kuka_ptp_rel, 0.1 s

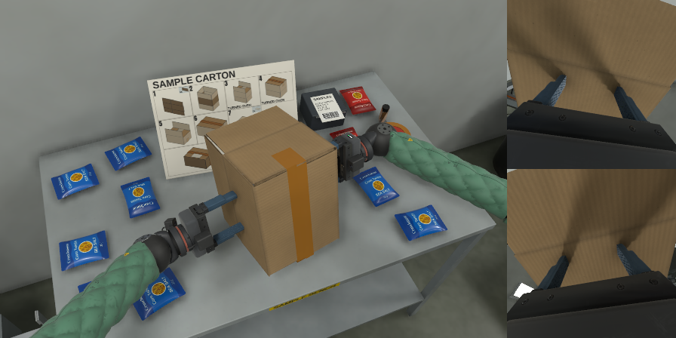R joints 34 28 -44 79 -48 67 16, 787 -28 224, -14 99 0, -29 -4 -96, 90. L joints 65 54 -102 90 16 49 -27, 755 201 224, 15 -99 0, 29 4 96, 90. Torso joints 862. Base. Camera 240 385 1110, 55 -25 -80, -39 -92 2

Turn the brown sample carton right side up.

R: PTP_REL {A1 -0.45, A2 -0.46, A3 0.79, A4 -0.24, A5 -0.32, A6 0.40, A7 -3.87}
L: PTP_REL {A1 -0.55, A2 0.08, A3 0.83, A4 -0.03, A5 -0.83, A6 -0.07, A7 -2.75}
